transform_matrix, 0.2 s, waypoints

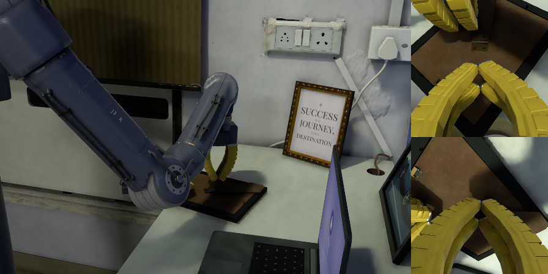R 547 -266 41, -5 -2 -100, 82 -57 -3, 0. L 464 -238 26, 66 -38 -65, -50 -86 0, 0. Camera -249 -1014 571, 66 66 -35, 71 -71 1
right matrix: 0.567 0.822 -0.054 0.547 0.822 -0.569 -0.020 -0.266 -0.047 -0.033 -0.998 0.041; gripper: 0.000
left matrix: 0.560 -0.503 0.658 0.464 -0.324 -0.864 -0.385 -0.238 0.762 0.002 -0.647 0.026; gripper: 0.000

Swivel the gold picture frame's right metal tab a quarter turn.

right matrix: 0.567 0.821 -0.072 0.539 0.822 -0.570 -0.021 -0.318 -0.058 -0.047 -0.997 0.046
left matrix: 0.567 -0.508 0.648 0.462 -0.331 -0.862 -0.385 -0.236 0.754 0.004 -0.657 0.005
